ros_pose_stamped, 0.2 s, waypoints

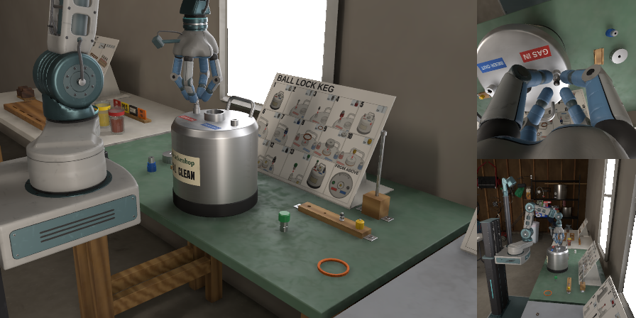R 470 138 264, 0 0 -100, 86 50 0, 24, tips 0 -22 157, 21 0 157, 0 22 158, -22 0 158. Base. Camera -308 -886 554, 63 70 -34, 74 -67 1
pose: {position: {x: 0.4696, y: 0.1379, z: 0.2636}, orientation: {x: -0.498, y: -0.867, z: 0.001, w: 0.001}}
gripper: {position: 0.0242}
thumb: {thumb_x: 0.0000, thumb_y: -0.0216, thumb_z: 0.1573}
index: {index_x: 0.0215, index_y: 0.0000, index_z: 0.1571}
middle: {middle_x: 0.0000, middle_y: 0.0216, middle_z: 0.1576}
ring: {ring_x: -0.0216, ring_y: 0.0000, ring_z: 0.1575}
base: {forward: 0.0000, left: 0.0000, turn_left: 0.000}

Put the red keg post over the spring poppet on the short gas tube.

pose: {position: {x: 0.4689, y: 0.1373, z: 0.2866}, orientation: {x: -0.498, y: -0.867, z: 0.001, w: 0.001}}
gripper: {position: 0.0245}
index: {index_x: 0.0219, index_y: 0.0000, index_z: 0.1571}
middle: {middle_x: 0.0000, middle_y: 0.0218, middle_z: 0.1576}
ring: {ring_x: -0.0226, ring_y: 0.0000, ring_z: 0.1576}
